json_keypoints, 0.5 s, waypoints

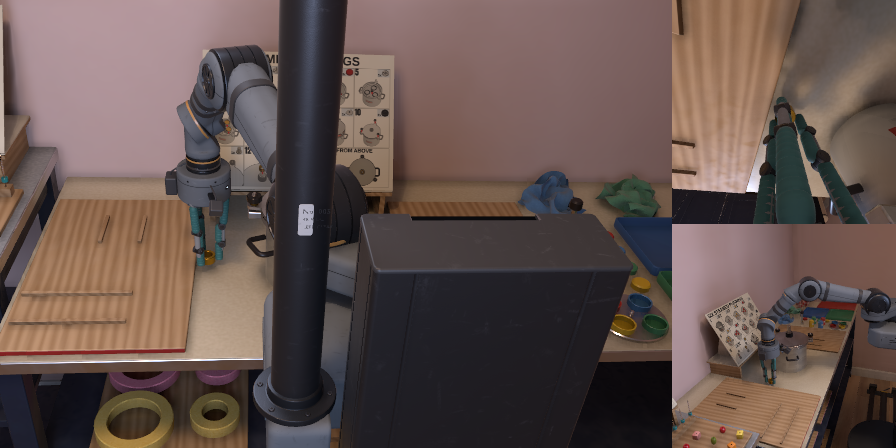R 581 300 33, 0 0 -100, 86 -51 0, 30. Base. Camera -600 219 864, 83 -12 -54, -11 -99 7
{"arm": {"points": [580.4, 300.1, 153.2, 559.1, 312.7, 33.1, 602.5, 286.9, 33.3]}, "base": [0.0, 0.0, 0.000]}

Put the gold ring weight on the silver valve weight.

{"arm": {"points": [577.9, 285.3, 340.1, 559.1, 300.0, 220.1, 596.4, 270.0, 220.1]}, "base": [0.0, 0.2, 0.000]}
